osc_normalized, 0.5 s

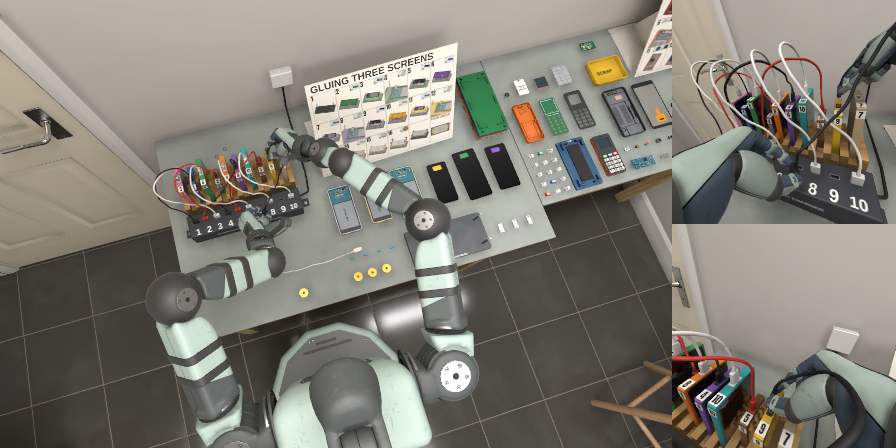R 694 12 182, 0 64 -77, 100 -1 0, 1, tips 13 30 104, 13 48 106, 5 38 53, -8 36 47. L 554 69 128, 43 -44 -79, -71 -70 0, 4, tips 11 -28 104, 14 -51 106, 6 -38 53, -8 -36 47. Base. Camera 185 6 1253, 25 -10 -96, -28 -96 2

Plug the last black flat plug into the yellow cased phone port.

[-0.001, 0.001, -0.025, 0.000, 0.000, 0.000, 1.00, 0.000, 0.000, 0.000, 0.000, 0.000, 0.000, 0.000, 0.000, 0.000, 0.000, 0.000, 0.000, 0.009, -0.008, -0.047, 0.000, 0.000, 0.000, 1.00, 0.000, 0.000, 0.000, 0.000, 0.000, 0.000, 0.000, 0.000, 0.000, 0.000, 0.000, 0.000, 0.000, 0.000, 0.000]
